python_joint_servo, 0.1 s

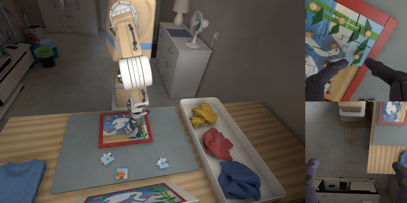R joints 164 -19 -132 72 7 83 147, 279 54 616, 0 0 -100, 0 100 0, 126, tips 0 -74 146, 0 74 147. L joints -20 84 -80 118 12 -32 20, -16 445 74, 1 -1 -100, -47 88 -1, 28, tips 0 23 146, 0 -22 146. Torso joints 670. Base. Camera 59 970 805, -21 -71 -68, -98 19 10
right.servo_j([2.864, -0.340, -2.312, 1.254, 0.119, 1.451, 2.570])
right.gripper.move(0.126)
right.move_thumb(0.000, -0.074, 0.146)
right.move_index(0.000, 0.074, 0.147)
left.servo_j([-0.346, 1.474, -1.397, 2.055, 0.215, -0.556, 0.356])
left.gripper.move(0.028)
left.move_thumb(0.000, 0.023, 0.146)
left.move_index(0.000, -0.022, 0.146)
torso.move(0.670)
base.move(0.000, 0.000, 0.000)

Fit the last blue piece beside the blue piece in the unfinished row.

left.servo_j([-0.351, 1.480, -1.399, 2.047, 0.220, -0.541, 0.366])
left.gripper.move(0.029)
left.move_thumb(0.000, 0.023, 0.147)
